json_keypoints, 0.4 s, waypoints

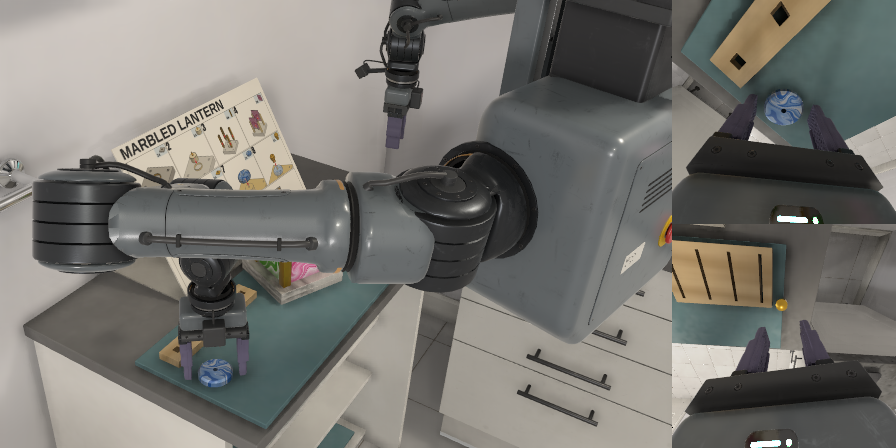R 574 -350 161, 0 0 -100, 50 -87 0, 44. L 379 280 31, 0 0 -100, -57 -82 0, 72. Camera -307 769 824, 58 -62 -53, -71 -70 6
{"right": {"points": [574.4, -350.5, 280.8, 558.1, -322.5, 160.9, 590.1, -377.8, 160.7]}, "left": {"points": [379.9, 279.6, 151.1, 353.1, 241.9, 31.2, 405.6, 317.5, 31.0]}}

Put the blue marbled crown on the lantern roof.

{"right": {"points": [574.3, -350.6, 280.5, 558.1, -322.5, 160.7, 590.0, -377.9, 160.4]}, "left": {"points": [380.0, 279.4, 145.2, 353.3, 241.6, 25.3, 405.8, 317.2, 25.1]}}
